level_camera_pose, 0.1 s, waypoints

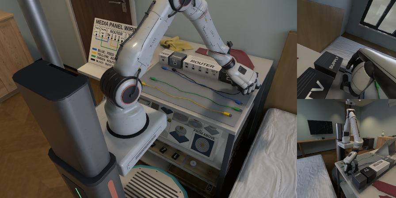R 448 769 946, 18 95 24, 81 0 -58, 10, tips 24 44 156, 25 90 157, 9 61 102, -14 57 92, -31 56 83. Base. Camera 797, -5 65 76, 100 8 0
R612692486518595524581500442010t500500500i500500500m500500500r500500500l500500500 B500500500

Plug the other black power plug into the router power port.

R612688486517596523581499442009t500501499i500499500m500501503r500500502l501500502
